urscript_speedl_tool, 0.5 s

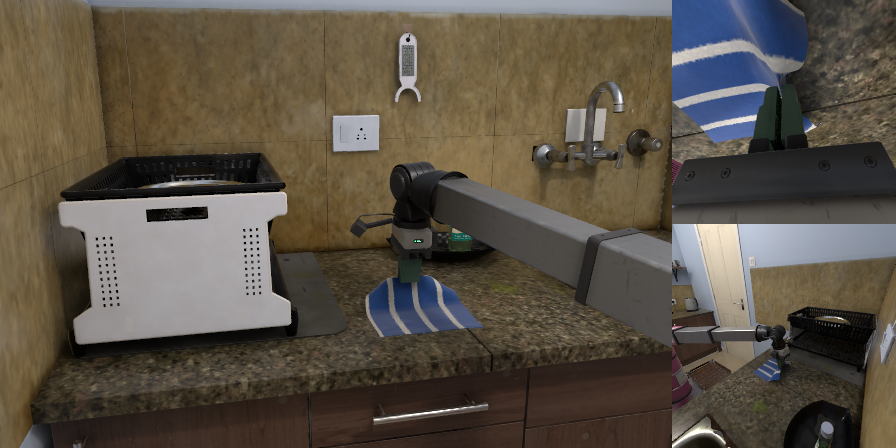R 137 336 999, -2 100 9, -15 -9 98, 2. Camera 397, 0 23 97, 100 1 0

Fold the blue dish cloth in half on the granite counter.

speedl(in_tool([0.001, -0.116, -0.029, -0.34, -0.01, 0.00]), a=5)
rq_move(255)
